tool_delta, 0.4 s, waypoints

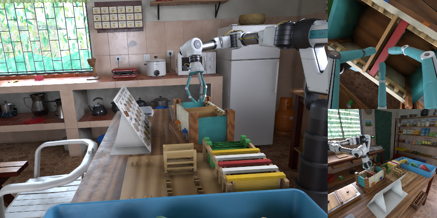R 174 300 1248, 6 95 -30, -17 30 94, 31, tips 0 -22 199, 19 10 199, -19 11 199. Base. Camera 496, -1 26 97, 100 4 0

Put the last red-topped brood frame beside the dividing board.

R502476495499500500508t500496500i503502500m497502500 B500500500
